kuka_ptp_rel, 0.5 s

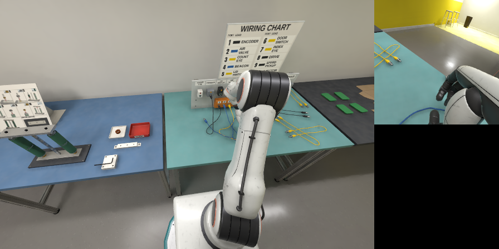R joints 19 33 96 -61 85 142, 530 -329 917, 19 -30 -93, -93 -35 -8, 12, tips 25 43 155, 25 91 157, 9 62 105, -14 57 93, -30 56 84. Torso joints 530. Base. Head -8 49. Camera 19 145 1594, 65 -9 -75, -14 -99 0

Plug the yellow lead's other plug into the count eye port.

PTP_REL {A1 3.30, A2 3.14, A3 -3.06, A4 2.05, A5 10.03, A6 5.72}
GRIP(12.5)
